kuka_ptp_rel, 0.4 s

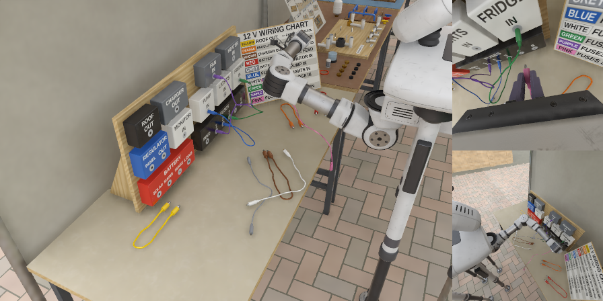R joints -9 108 90 97 108 97 98, 760 -298 213, 57 18 -80, 0 -98 -22, 12. Torso joints 656. Base. Camera 145 1166 1051, 39 -69 -61, -88 -46 -4

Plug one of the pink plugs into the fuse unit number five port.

PTP_REL {A1 4.11, A2 -3.01, A3 5.84, A4 -4.29, A5 1.83, A6 -0.33, A7 0.26}
GRIP(0.3)
